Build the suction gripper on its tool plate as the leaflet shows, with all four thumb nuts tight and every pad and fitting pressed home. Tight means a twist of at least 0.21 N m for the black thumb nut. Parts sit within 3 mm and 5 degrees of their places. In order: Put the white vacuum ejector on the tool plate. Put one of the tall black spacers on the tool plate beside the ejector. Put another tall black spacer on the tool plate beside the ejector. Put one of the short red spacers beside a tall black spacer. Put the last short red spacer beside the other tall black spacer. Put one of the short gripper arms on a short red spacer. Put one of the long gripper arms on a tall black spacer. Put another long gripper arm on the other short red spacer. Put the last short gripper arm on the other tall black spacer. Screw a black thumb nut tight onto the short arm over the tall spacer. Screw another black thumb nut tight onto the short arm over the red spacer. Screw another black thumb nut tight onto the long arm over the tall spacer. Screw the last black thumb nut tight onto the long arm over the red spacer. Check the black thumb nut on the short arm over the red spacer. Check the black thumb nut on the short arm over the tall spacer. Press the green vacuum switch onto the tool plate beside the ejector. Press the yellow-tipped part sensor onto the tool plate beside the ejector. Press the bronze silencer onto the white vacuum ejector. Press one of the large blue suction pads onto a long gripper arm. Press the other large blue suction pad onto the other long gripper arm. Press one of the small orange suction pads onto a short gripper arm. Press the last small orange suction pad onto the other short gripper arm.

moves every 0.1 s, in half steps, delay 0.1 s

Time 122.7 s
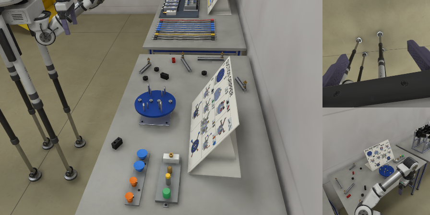C539 R389619552500600500499500400110e406603630

hold
B502498500
B508494500
B515489500
B524483500
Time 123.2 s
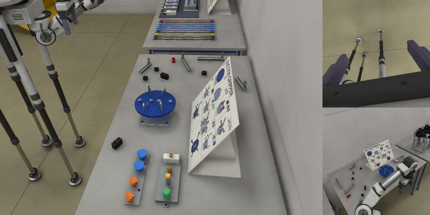C539 R392619550500600500499500400110e408603628

B531477500
B538472500
B544468499
B549464499
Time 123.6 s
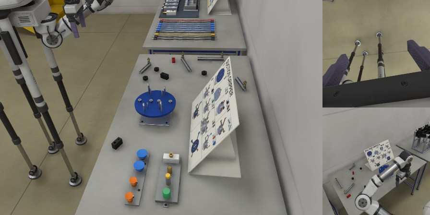C539 R404619541500600500499500400110e418603620

B553461500
B556458500
B557457500
B558457499
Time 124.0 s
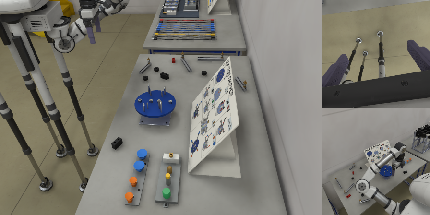C539 R426619524500600500498500400110e440603604

B558457499
B557458499
B554460500
B550463500
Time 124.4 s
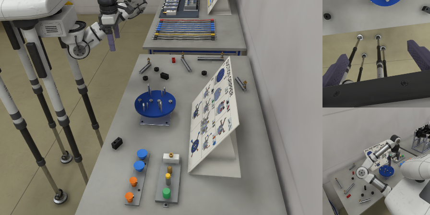C539 R450619505500600500498500400110e464603585

B545467500
B540471500
B534475500
B527480500
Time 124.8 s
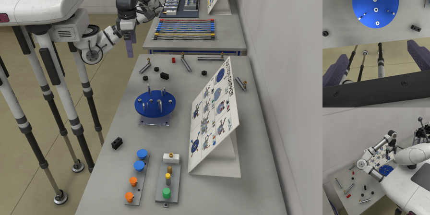C539 R468619492500600500498500400110e483603571

B519486500
B511492500
hold
hold
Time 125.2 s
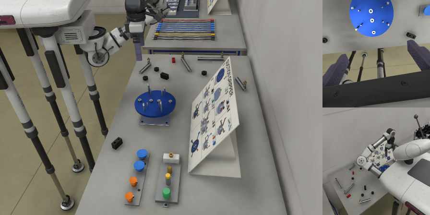C539 R475619486500600500498500400110e491603564

hold
hold
hold
R506514484500500500493
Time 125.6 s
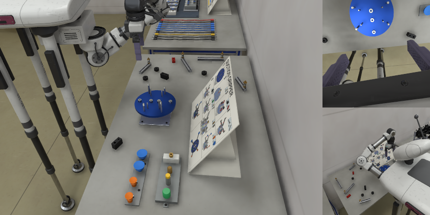C539 R475619487500600500498500400110e491603564

R512532466500502500485
R521550445
R528560431500504500477
R530566424
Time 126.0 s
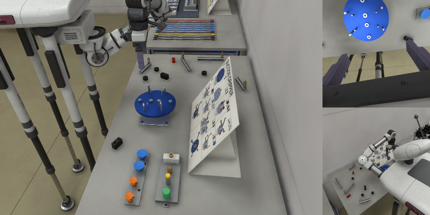C539 R479628477500600501497501400092e495606557

R529570420500504500488
R531570418498504500500
R532570415498504499493
R533566419500504498500
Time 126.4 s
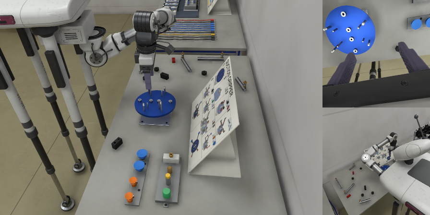C539 R484641462500600501494501400074e498611548

R534564421500504498492
R534566423
R533572426498504500493
R532572424498504500500
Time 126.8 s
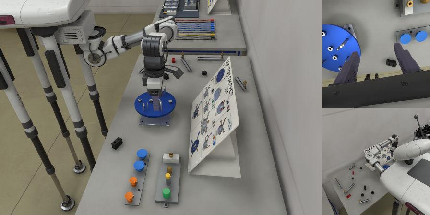C539 R491655446500600501492501400059e501616534

R531570420498504499492
R531570418498504499500
R531570420
R530562430500502498500
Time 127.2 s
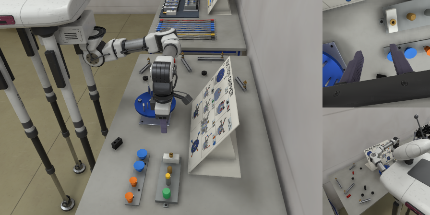C539 R498671428500600500489500401050e501626517

R526550442500504498500
R520536458
R515526471
R509514485
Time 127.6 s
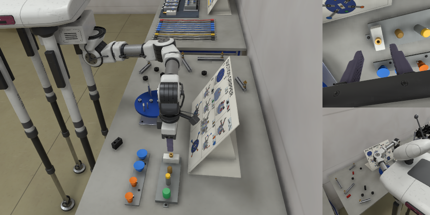C539 R502679419500600501487501401050e499630509

hold
hold
hold
hold
R496514501500500500503
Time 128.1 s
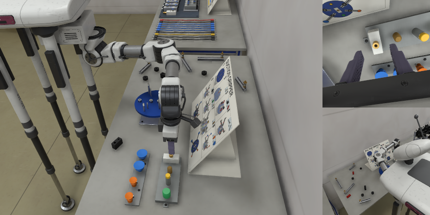C539 R503680418501600500487500401050e499631508

R495530503500500500496
R493550506
R493560506500500500495
R495562503
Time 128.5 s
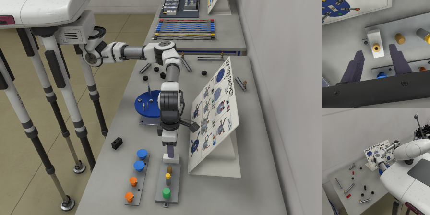C539 R501687419501600500487500401045e499633508

R499554502
R500540502
R500528502
R500514500
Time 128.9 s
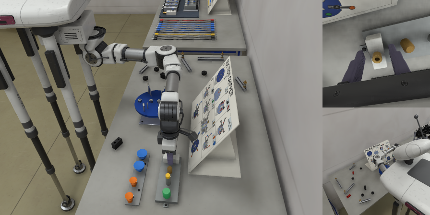C539 R501698419500600500487500401045e500639509

hold
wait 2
R502500500500500500493
R501500498500500500460
R501500498500500500460
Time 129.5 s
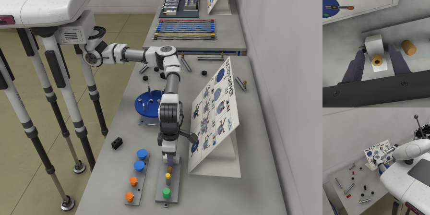C539 R501699419500600500487500401045e500639509

R500500498500500500460
R500500500500500500460
hold
hold
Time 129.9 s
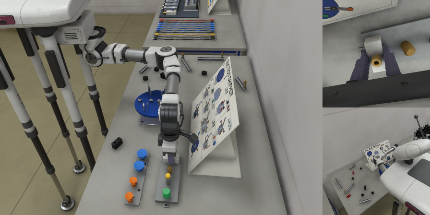C539 R501699419500600500487500401025e500639509

hold
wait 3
R500480498
R500456498
R497426503
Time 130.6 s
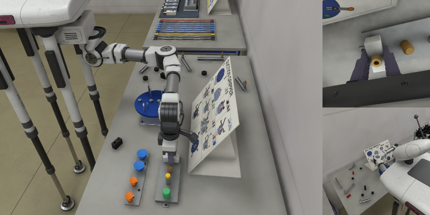C539 R501696418500600500487500401025e500639509

R495410514
R491412539
R486424566
R482434583
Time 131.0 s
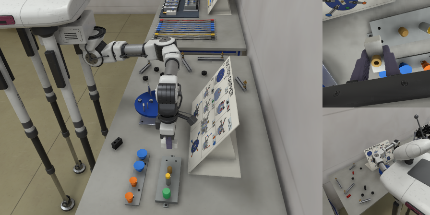C539 R500679424501600500487500401025e500630512

R480438592
R476446591500500502500
R475450589
R475456589
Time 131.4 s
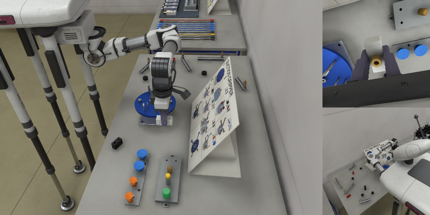C539 R495667442501600500487500401025e502624529

R478462590
R476470599
R475476603
R477484605e475476605
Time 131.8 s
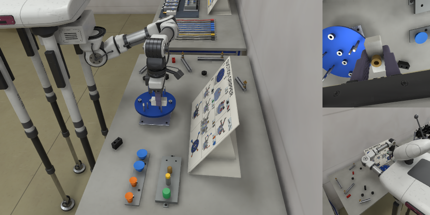C539 R491660461501600500487500401025e502620547

R479494602
R481506602e468498603
R483518595
R488538567
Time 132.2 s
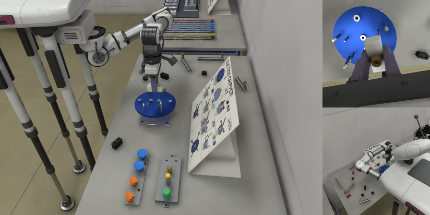C539 R486659482501600500487500401025e496618568

R492554535
R497554511
R500540502
R500520500
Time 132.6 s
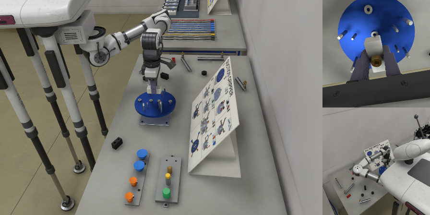C539 R485669489500600500487500401025e494624578

hold
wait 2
R500502500
R498508500
R498512500
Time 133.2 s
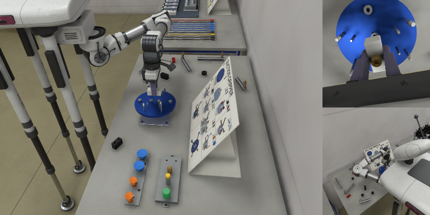C539 R485671489500600500487500401025e494625578

R498512500
R498512499
R500512498
R500510500
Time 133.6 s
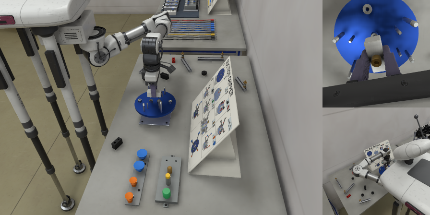C539 R485673489500600500487500401025e495626578

R500510500
R498510500
R500512500
R500514500
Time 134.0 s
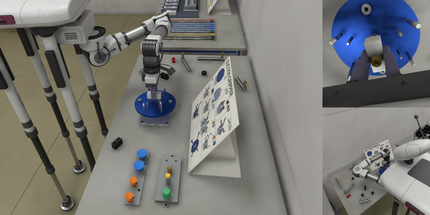C539 R484675489500600500487500401025e495627578

R500514500
R500512498
R500514498
R500512498
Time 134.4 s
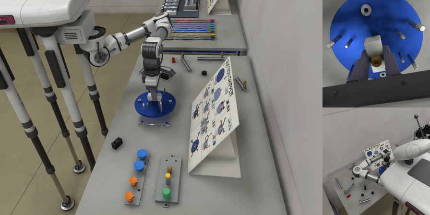C539 R485678489501600500487500401025e495628578

R498510499
R500500500500500500500
R500500498
hold
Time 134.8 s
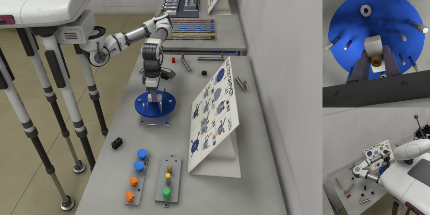C539 R485679489500600500487500401025e495629578

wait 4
R498500499
R498502499
R498504499
R498506499
hold
R498510499
hold
R500500500
R500500498
hold
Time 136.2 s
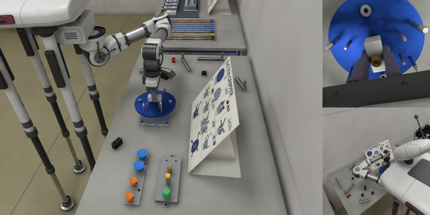C539 R485679489500600500487500401025e495629578

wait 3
R500500498500500500515
hold
R498500499
hold
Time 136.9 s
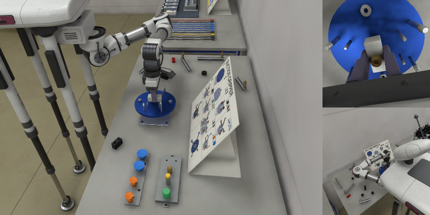C539 R485679489500600500487500401033e495629578

hold
hold
R498480499
R495456497
R495428497
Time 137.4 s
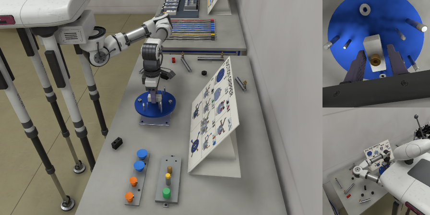C539 R484677489500600500487500401040e495627578

R491416496500496500500
R479432481500482500500
R466460463500470500500
R459486453500464500500
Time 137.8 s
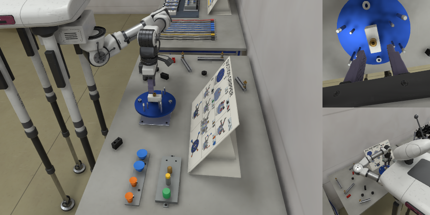C539 R482663487501600500492500400040e494620575

R457500451500464500500
R455506452500464500500
R455508452499464502500e512484441
R455510454499464502500e517502438
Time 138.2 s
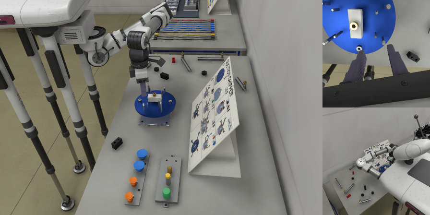C539 R473662477501600501518501402040e495611564

R455510454498464500500e520516433
R455510454500462500500e517516430
R455510452500462500500e511504431
R457514451500464500500e510510427
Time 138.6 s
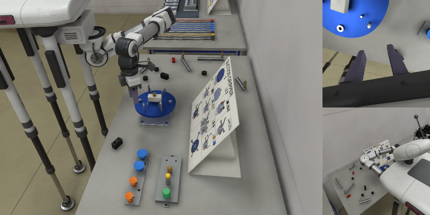C539 R464664468500600500543500410040e499612551

R456518449498464500500e508510426
R456532447498464500500
R458546447500464500500
R460566450500468500500
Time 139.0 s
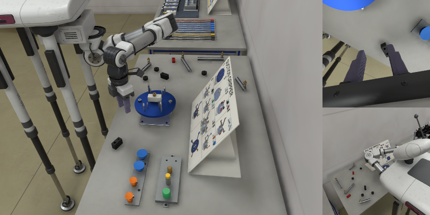C539 R455668457500600500565500424040e500613535

R468578455498474500500
R474578461498482500500
R481566466498486500500
R485548473500490500500
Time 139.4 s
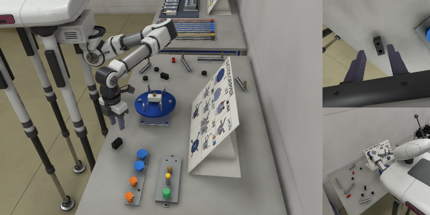C539 R447683448500600501579501438040e499615521

R489532480500494500500
R493516489
R499506496498498500500
hold
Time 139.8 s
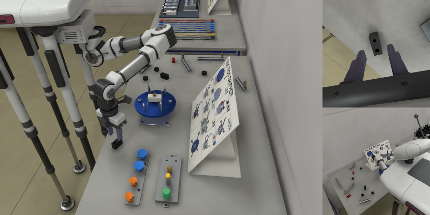C539 R445690443500600501582501442040e498618515

hold
R498508500
R499520502
R499532502
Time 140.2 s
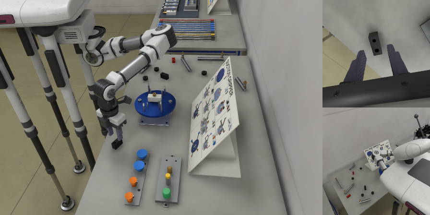C539 R445691443500600500582500443040e498618515

R499538502500498500500
R498538500
R498534500
R500528500
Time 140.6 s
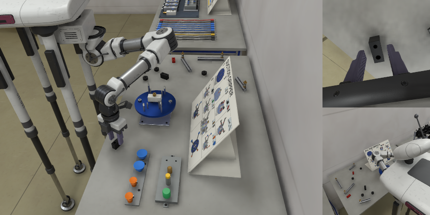C539 R445698444500600500583500444040e499621514

R500520500
hold
R500502500
hold
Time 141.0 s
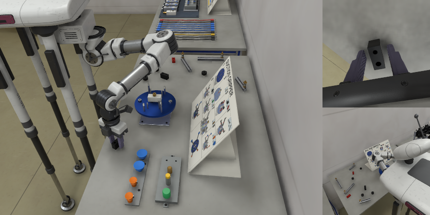C539 R445702444500600500583500444040e499624513

R500500500500500500460
hold
hold
hold
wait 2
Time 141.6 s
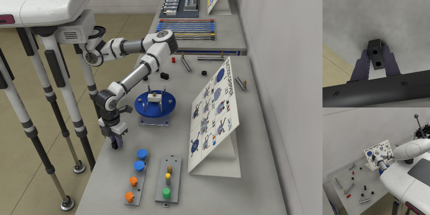C539 R444702444500600500583500444020e499624513

hold
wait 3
R500478502
R500452502
R505420505500496500500
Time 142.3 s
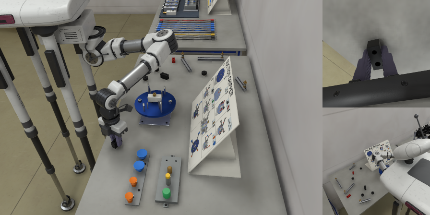C539 R445700444500600500583500444020e499623513

R515404511500490500500
R530408519500478500500e500466548
R542426526502468500500e509500553
R552442532502464500500
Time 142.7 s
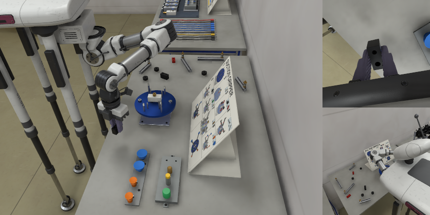C539 R449681447500600500588500453020e499615520

R558452533502462500500e508494562
R558454533500460500500
R555456531500462500500
R556458533500462500500e496490557
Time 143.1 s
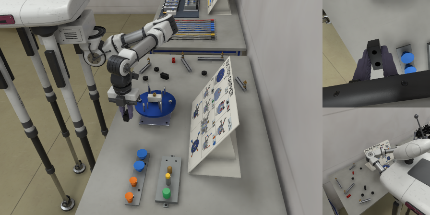C539 R460671453500600500598500479020e500614533

R555456531500462500500e504512548
R556456533502462500500
R556456533502462500500
R555458538502462500500
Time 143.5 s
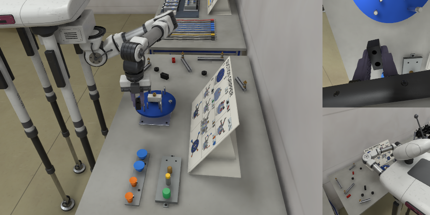C539 R472662460500600500600500505020e500614544

R558460543500462500500e487488555
R569476553500464500500
R573498558500468500500
R551532545500478500500
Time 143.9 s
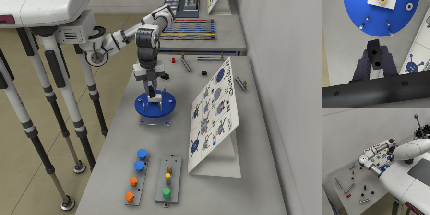C539 R485655470499600500595501532020e497611556

R524558523
R507558504501498498500
R504540501
R502520500
